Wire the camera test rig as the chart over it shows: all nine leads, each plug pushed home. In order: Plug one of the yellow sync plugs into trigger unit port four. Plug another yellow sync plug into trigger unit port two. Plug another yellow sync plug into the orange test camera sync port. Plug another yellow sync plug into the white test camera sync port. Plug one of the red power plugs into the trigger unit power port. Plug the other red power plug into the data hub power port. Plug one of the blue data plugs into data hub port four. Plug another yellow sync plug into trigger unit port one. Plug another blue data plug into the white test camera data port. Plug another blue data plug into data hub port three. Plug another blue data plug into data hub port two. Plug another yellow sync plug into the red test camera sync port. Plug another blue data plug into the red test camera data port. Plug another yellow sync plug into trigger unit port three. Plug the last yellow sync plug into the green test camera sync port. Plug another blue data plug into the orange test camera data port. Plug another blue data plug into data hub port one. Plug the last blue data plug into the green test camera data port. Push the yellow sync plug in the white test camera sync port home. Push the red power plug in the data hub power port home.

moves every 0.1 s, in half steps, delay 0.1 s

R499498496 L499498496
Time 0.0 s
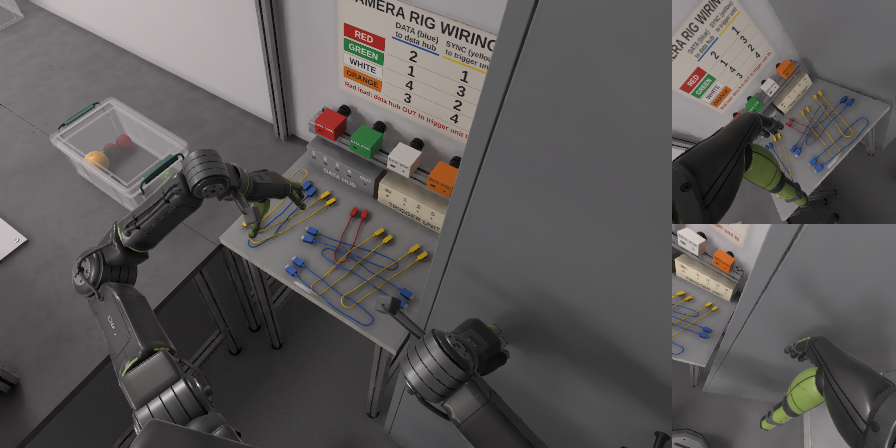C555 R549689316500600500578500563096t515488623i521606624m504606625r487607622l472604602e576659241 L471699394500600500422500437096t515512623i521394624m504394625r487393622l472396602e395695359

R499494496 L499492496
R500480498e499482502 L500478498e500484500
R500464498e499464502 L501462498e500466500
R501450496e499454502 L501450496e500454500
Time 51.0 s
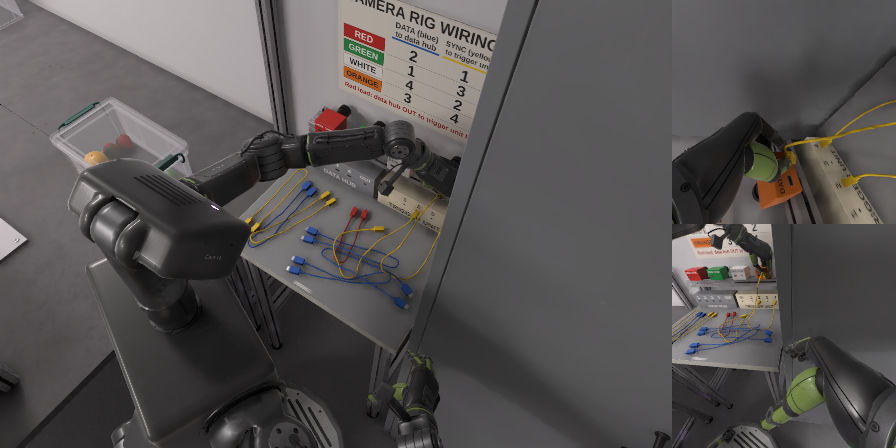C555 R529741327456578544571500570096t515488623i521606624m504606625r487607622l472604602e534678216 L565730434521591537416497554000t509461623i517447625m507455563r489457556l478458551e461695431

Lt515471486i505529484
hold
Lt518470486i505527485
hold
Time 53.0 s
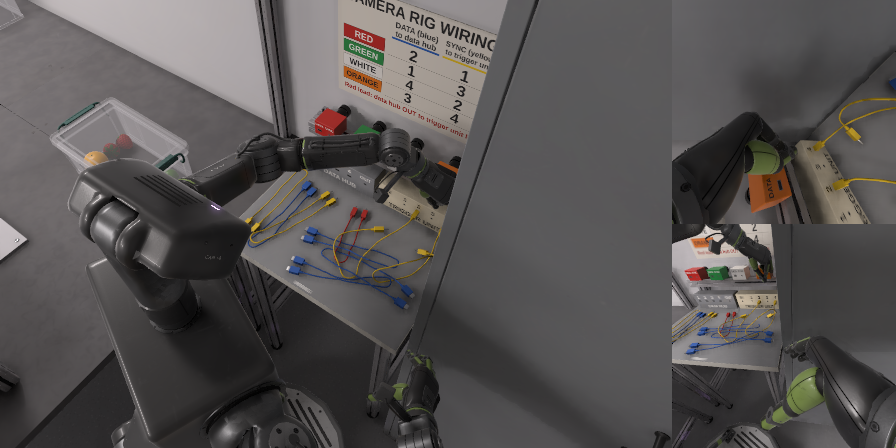C555 R529741327456578544571500570096t515488623i521606624m504606625r487607622l472604602e534678216 L562733430521591537416497554000t527451622i517453624m506457574r490460566l479461559e459698432

L464566469505502494500t489496499i501508497m500500499r500500499l500500499
L464570469505504494500t488503501i500502499m501500498r500500498
L467570470505504494500t488506502i500497501m501500499r500500499
L472566473505502494500l500500501
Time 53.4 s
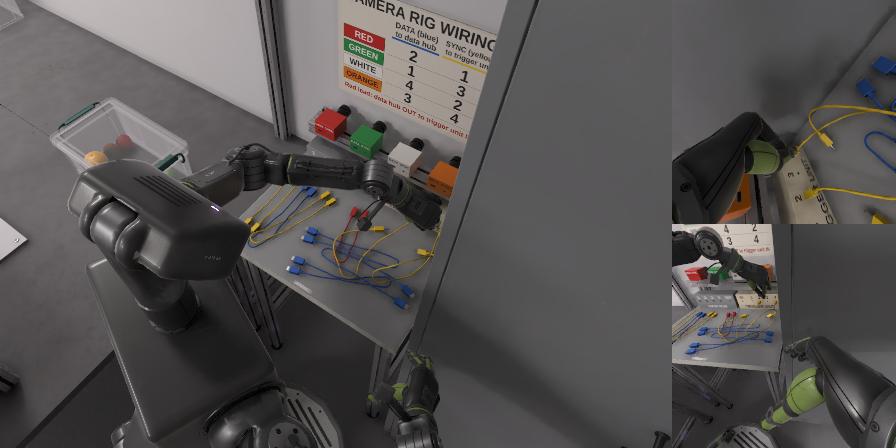C555 R528741327456578544571500570096t515488623i521606624m504606625r487607622l472604602e534678216 L554748423526588540417499556000t527451622i517452624m506457573r490460565l479461558e450705433

L476558480504502495500m500500501r500500501
L481550487502502496500t489498500i501506498
L487536492503500498500t490494498i502509496m500500499r500500499l501500498
L491522494t489499500i501505498m500500497r500500498
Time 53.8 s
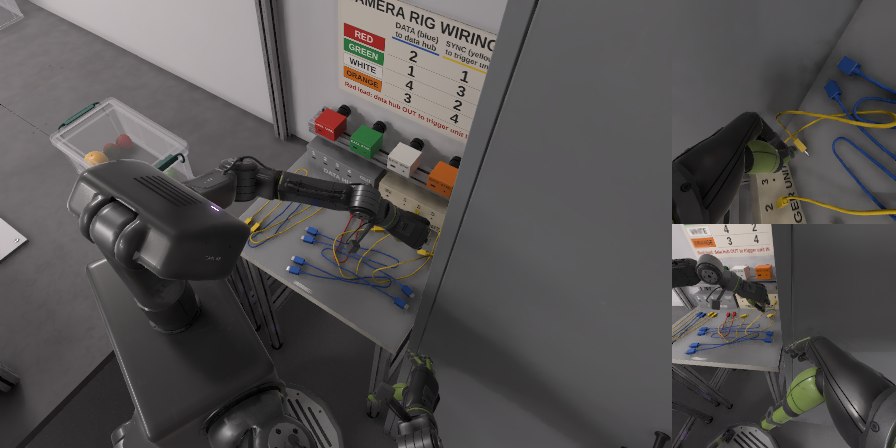C555 R529741327456578544571500570096t515488623i521606624m504606625r487607622l472604602e534678216 L550761419530586542418500557000t527451622i517452625m507457573r490460565l478461559e444712430

L497510495t489495498i501508496m500500498
Lt493476486i506528483m500500497r500500497l500500498
Lt493476486m500500497l500500498
Li506527484m500500497r500500497l501500498
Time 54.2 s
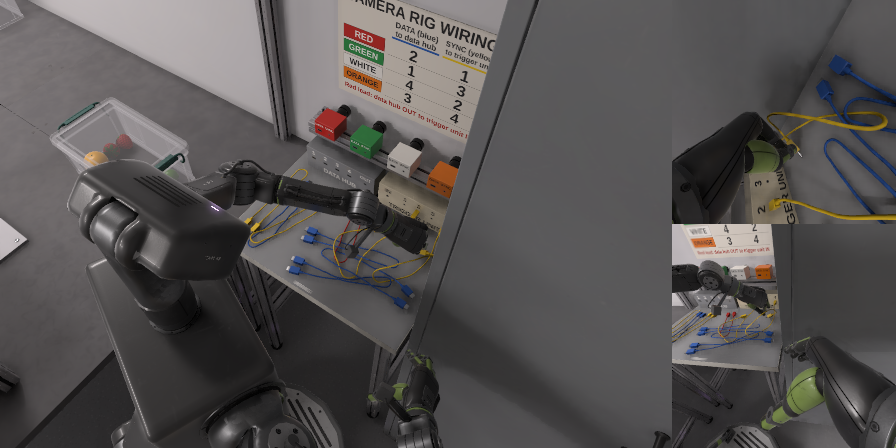C555 R529741327456578544571500570096t515488623i521606624m504606625r487607622l472604602e534678216 L550763418530585543418500557000t528447621i518455623m507457570r491460562l479461556e444714429

L497496500t491480489i505523486m500500497r500500497l501499498
L498492501498494501500m500500497l501499498
L500488500497488502500i505523486m500500497r499500497l500500498
L503480498494478502500m500500497r499499498l500500498
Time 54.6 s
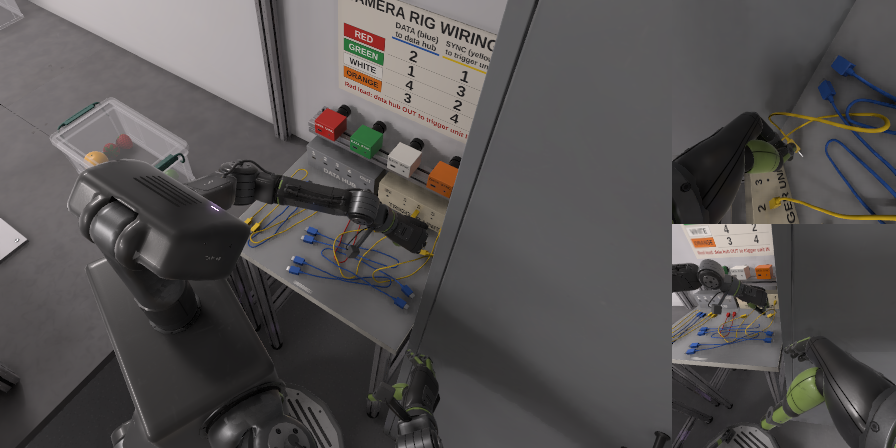C555 R529741327456578544571500570096t515488623i521606624m504606625r487607622l472604602e534678216 L550762418528586543416500554000t528447620i518457622m507457566r491460559l479460554e444714429

L505476497491470504500m500499498l500499498
L507476495489462505500r500499499l500499499
L509476496486456505500m500499499r500499499l500499499
L511480495483452504500m500499499r500499499
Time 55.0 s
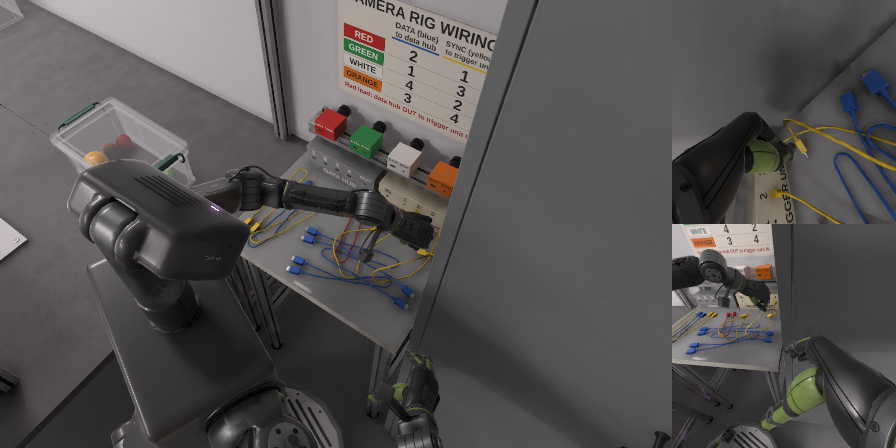C555 R529741327456578544571500570096t515488623i521606624m504606625r487607622l472604602e534678216 L551758417515590541405500532000t528447620i518457623m507456563r490459557l479459552e448716426

L512482496483450504500r500499499l500499499
L510482498484448501500r500499499
L509482499483446500500r500498499
L508484497482448498500
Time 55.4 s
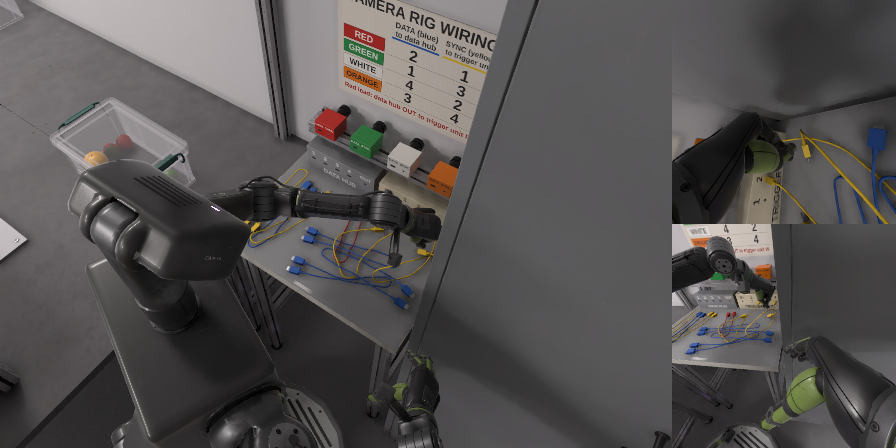C555 R529741327456578544571500570096t515488623i521606624m504606625r487607622l472604602e534678216 L553754416498595531400500494000t528447620i518457623m507455563r490458556l478458551e456718420

L508490497483450497500
L506504498487456495500
L504518499489462495500
L503522500492474496500
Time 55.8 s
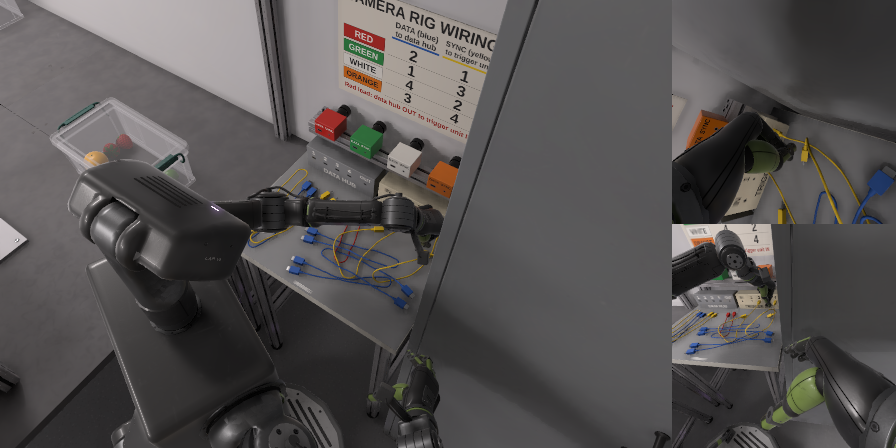C555 R529741327456578544571500570096t515488623i521606624m504606625r487607622l472604602e534678216 L555754415492598517409500459000t528447620i518457623m507455563r490457556l478458551e462720413

L500518500496486498500
L498508501499494498500
hold
L497498500
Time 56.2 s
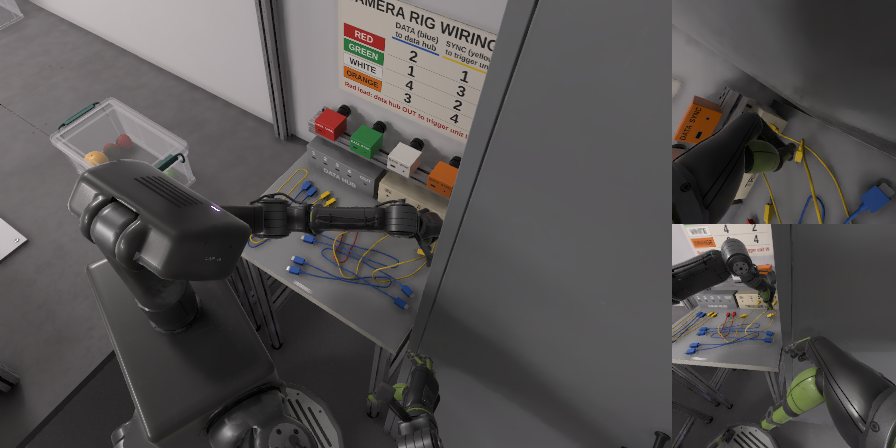C555 R529741327456578544571500570096t515488623i521606624m504606625r487607622l472604602e534678216 L556758415492599514413500450000t528447620i518457623m507455563r490457556l478458551e463722410

hold
L498498501500498500500
L501498504500494500500
L503498508500492500500
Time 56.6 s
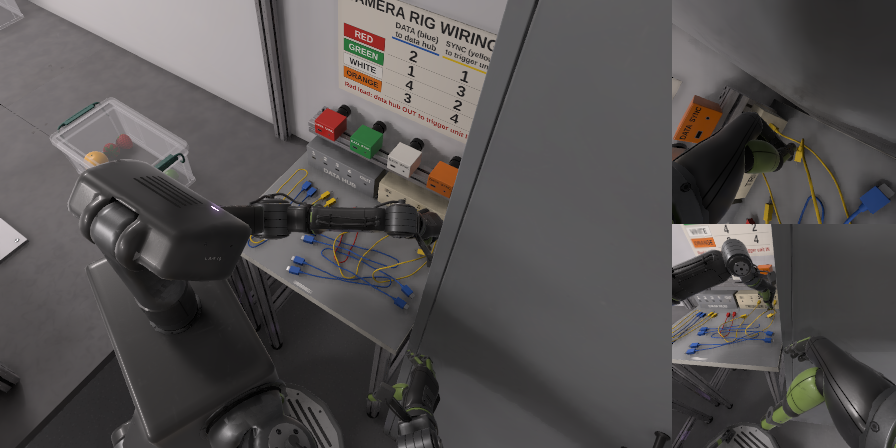C555 R529741327456578544571500570096t515488623i521606624m504606625r487607622l472604602e534678216 L556758415492599514414500449000t528447620i518457623m507455563r490457556l478458551e463722410

L501498509500490500500
L501496509502490499500
hold
L498498501
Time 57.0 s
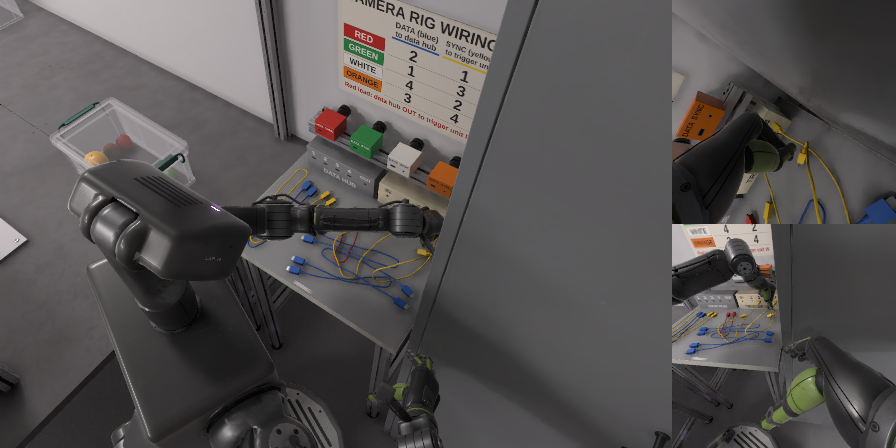C555 R529741327456578544571500570096t515488623i521606624m504606625r487607622l472604602e534678216 L557758417491599514417500444000t528447620i518457623m507455563r490457556l478458551e465722409

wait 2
L496512501i505522487e500498503
L496526501t491482490i504521488
L497530502t491483491i504520489
L497528500t493484492i504519489
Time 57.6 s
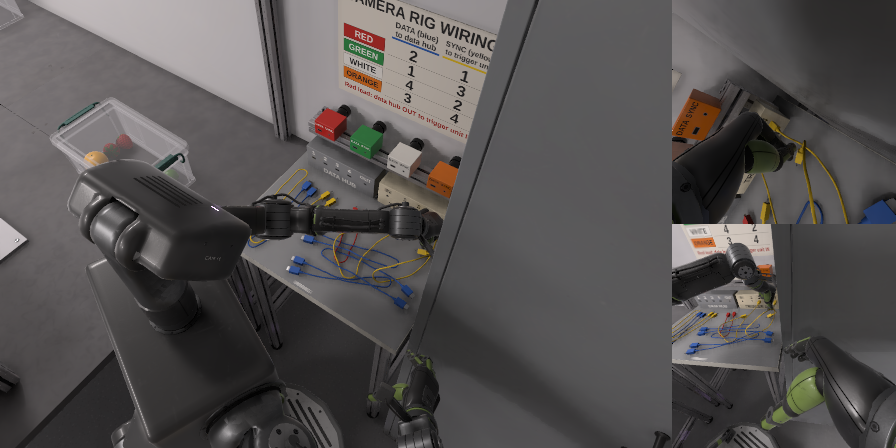C555 R529741327456578544571500570096t515488623i521606624m504606625r487607622l472604602e534678216 L557761417491599514418500443000t528447620i518457623m507455563r490457556l478458551e465722409

L497516500t491492496i502511494m500501503r500501502l500501501
Lt491511502i499493500m500502507r500501504l501502506
Lt490521503i498482502m500501507r500503508l501502505
Lt490523504i497479503m500501508r500501505l501501507
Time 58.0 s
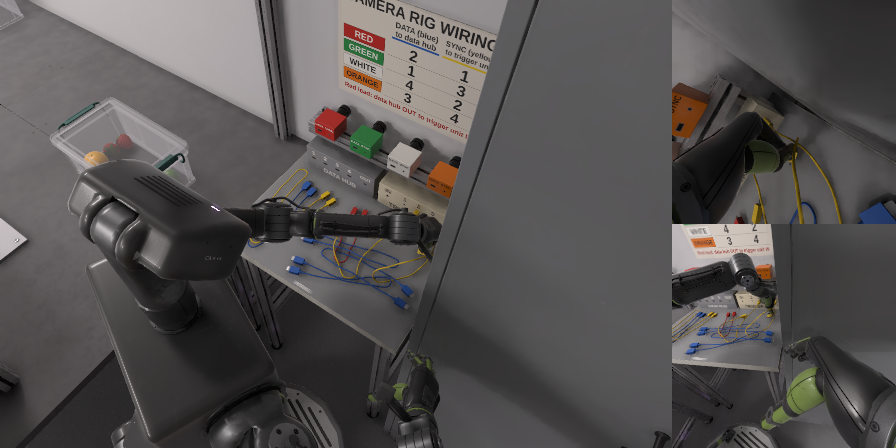C555 R529741327455578544571500570096t515488623i521606624m504606625r487607622l472604602e534678216 L557765417491599514418500443000t529448620i518456623m507456566r490458558l478459552e464723408

L497502502t490522505m500500506
L497506502t492511502m500500503r500500502l500501502
L498512501m500500501l500500501
L498514501t497501500r500500502
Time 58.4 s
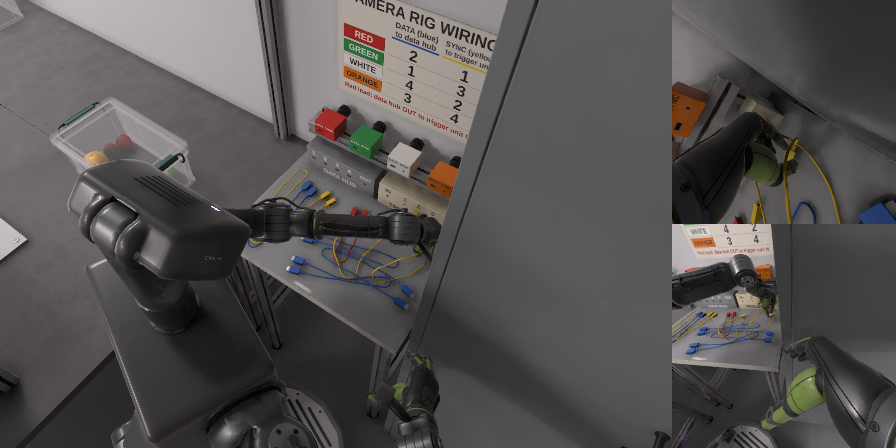C555 R529741327456578544571500570096t515488623i521606624m504606625r487607622l472604602e534678216 L556766417491599514418500443010t518471624i515436625m507457574r490459563l479461559e464723408

L497512500r500500502
L497508500
hold
hold
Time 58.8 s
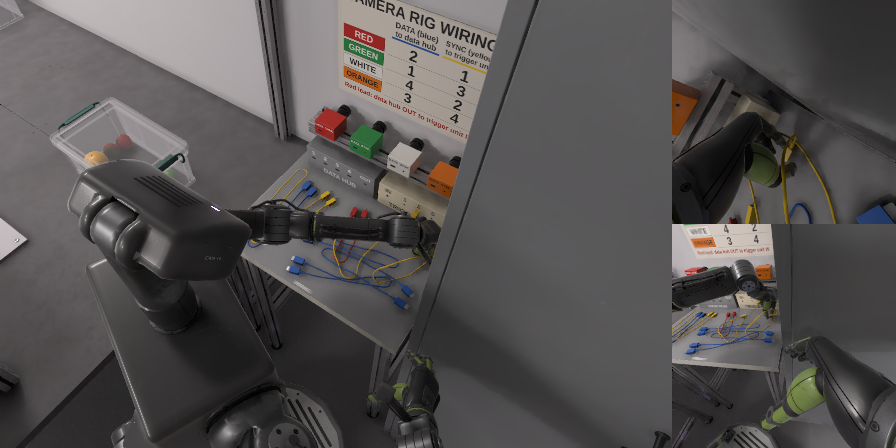C555 R529741327456578544571500570096t515488623i521606624m504606625r487607622l472604602e534678216 L557769417491599514418500443011t515472624i515435626m507457574r490459565l479461559e464724407

Lt500495500i500505500
hold
Lt500495500i501506500
Lt500495500i501506500
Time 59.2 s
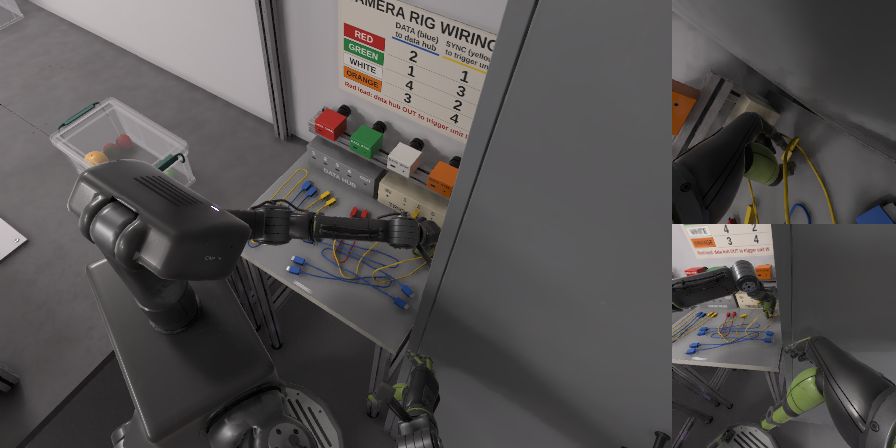C555 R529741327456578544571500570096t515488623i521606624m504606625r487607622l472604602e534678216 L557769417491599514418500443006t515468624i515438626m507457574r490459566l479461559e464724407

Lt500496500i501506500
Lt500496499i501506499
Lt501486495i502515494m500500498r500500498l500500498
Lt502477491i504523489m500500497r500500497
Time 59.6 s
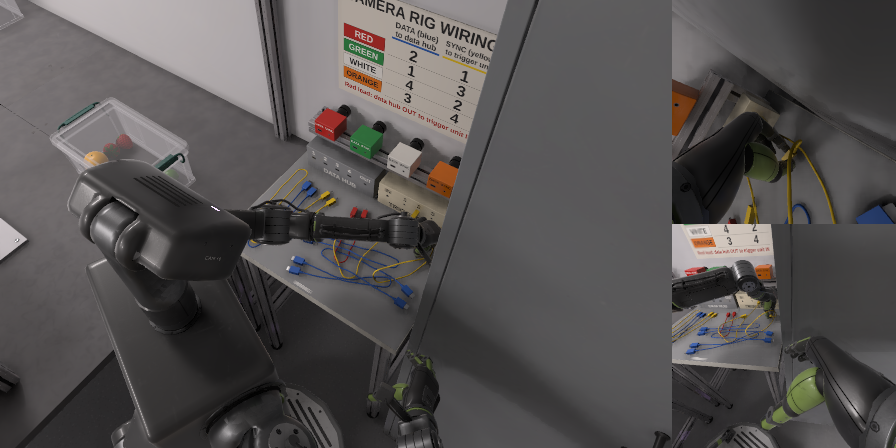C555 R529741327456578544571500570096t515488623i521606624m504606625r487607622l472604602e534678216 L557769417491599514418501443002t515466625i516441626m507457574r490459566l479461559e464724407

Lt503474489i505525488m500500497l501500497
L498488501m500500497r499500497
L496478501t502487495i502511495m500500497r499500497l501499498
L495450503501508502500t504490496i502508496m500500497l500500498
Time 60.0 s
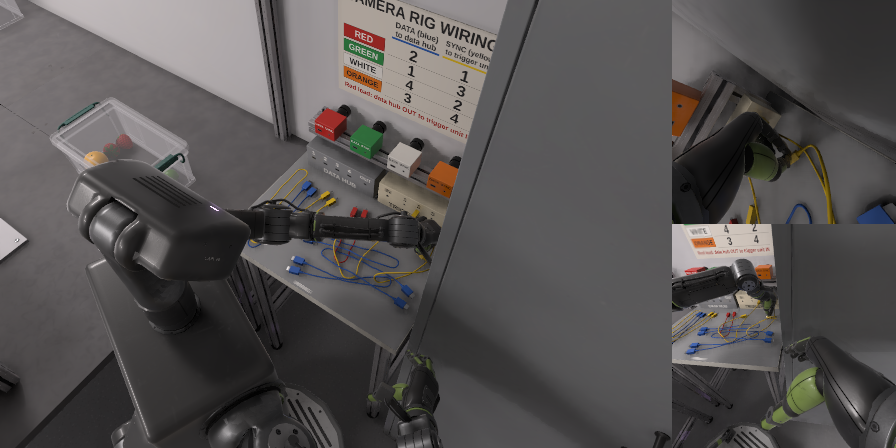C555 R528741327456578544571500570096t515488623i521606624m504606625r487607622l472604602e534678216 L557768417491599514418501443000t514457622i517452622m507457571r491459563l479461557e464723407

L495430503502514503500t503503503i499495504m499500505r500500504l500501504
L494448502502510503500t503501502i499496503l500501504
L496480501t503499502i499499502
Lt502495499i500506498
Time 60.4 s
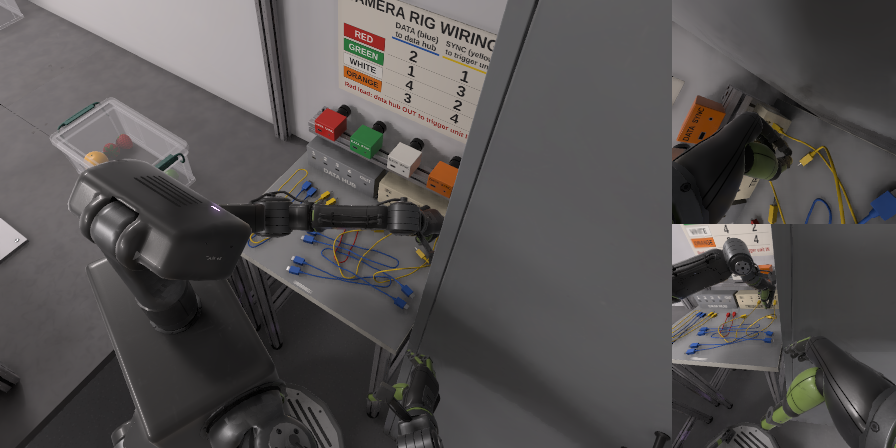C555 R529741327456578544571500570096t515488623i521606624m504606625r487607622l472604602e534678216 L556757418491598516414500449000t513460624i517447626m506457573r490460564l479461559e464721411

Lt502485495i502516494m500500498r500500498l500499498
Lt503476489i504525488m501500497r500500497l501500497
Lt504475488i505526487m501500497l501500497
L497500500502502499500t504478490i504522489l501500499
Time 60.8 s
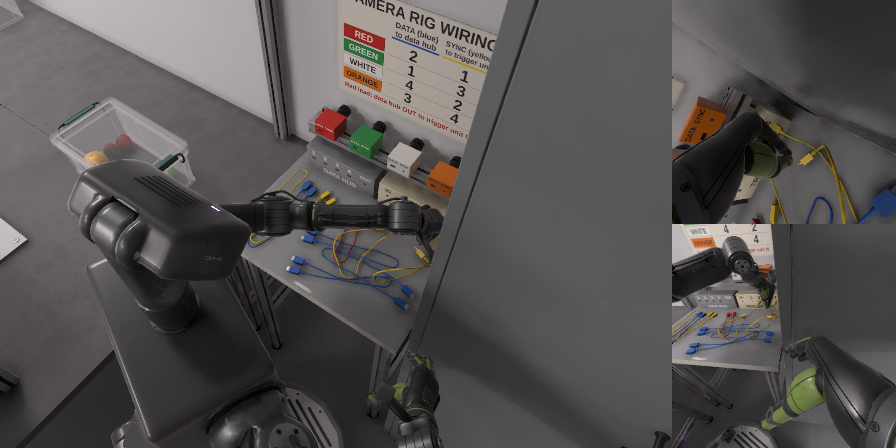C555 R529741327455578544571500570096t515488623i521606624m504606625r487607622l472604602e534678216 L556757418490598516414500449000t514459624i517449625m506457573r490459564l479461558e464721411

L497502495506504501500t504492496i501507496m500500501r500500501l500500501
L494508492508508504500t503508500i498491500m500500503r500500502
L492514486512512506500t503514501i497482501l500500502
L490518485516516509500i499487500r500500502l500500502
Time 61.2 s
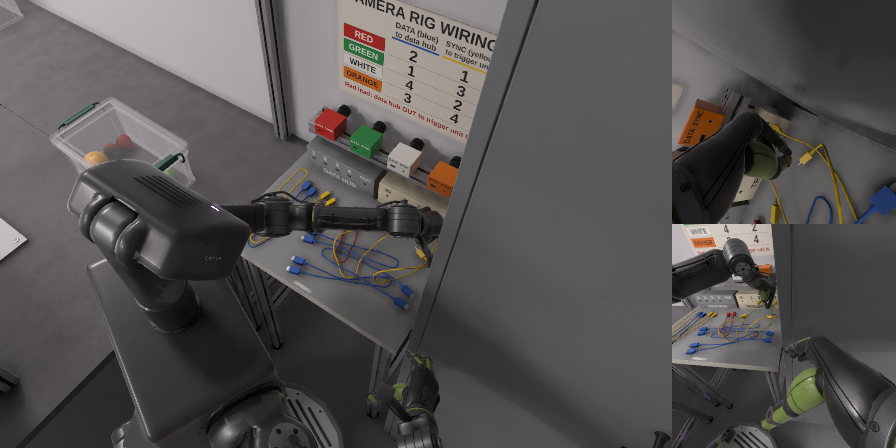C555 R529741327456578544571500570096t515488623i521606624m504606625r487607622l472604602e534678216 L556758417489598520412500452000t513459623i517448625m507457573r490460564l479461557e464721410

L487520482517516507500i499492500r500500502
L490516485516514506500
L493510490511510505500
L497504495507506503500
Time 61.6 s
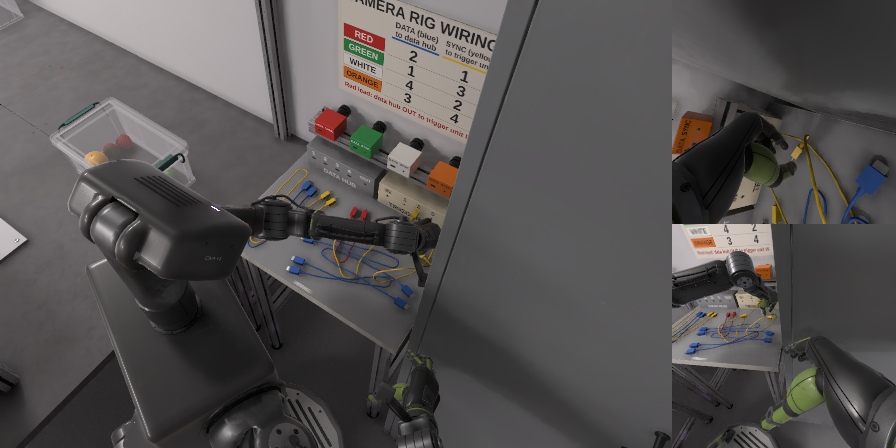C555 R529741327456578544571500570096t515488623i521606624m504606625r487607622l472604602e534678216 L554762414487594533407500462010t515471624i515435625m507457574r490460566l479461559e463722409

hold
hold
hold
L498500501502500496500
